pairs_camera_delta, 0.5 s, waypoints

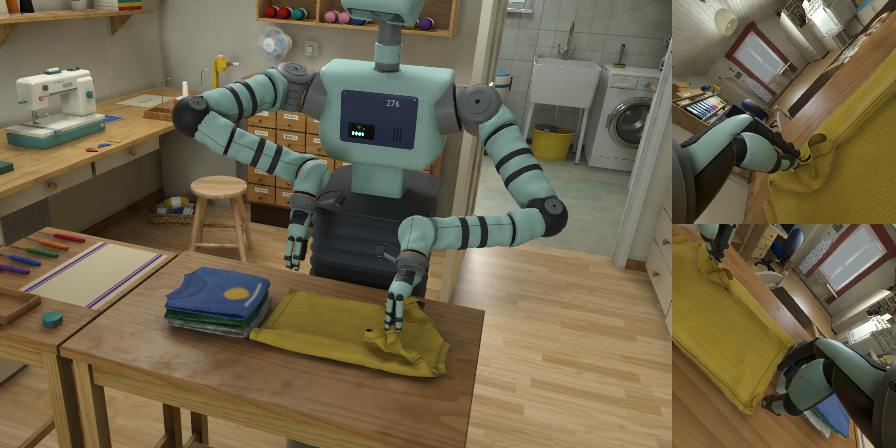R -84 83 1296, -5 92 40, -29 37 -88, 36, tips 12 15 105, 18 64 106, 4 63 105. L 112 201 1126, -14 98 12, 27 -8 96, 0, tips 13 -34 106, 22 -40 105, 2 -39 106. Base. Camera 689, 5 -92 -40

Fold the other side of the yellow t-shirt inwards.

R: position x=+0 y=+0 z=+0 grip=+1 thumb thumb_x=+0 thumb_y=+0 thumb_z=+0 index index_x=+0 index_y=-1 index_z=+1 middle middle_x=+0 middle_y=+0 middle_z=+0 | L: position x=+6 y=+7 z=+17 rotation rx=-3.5 ry=-7.4 rz=-2.6 thumb thumb_x=+1 thumb_y=-19 thumb_z=-7 index index_x=-6 index_y=+10 index_z=-5 middle middle_x=+2 middle_y=+7 middle_z=-3
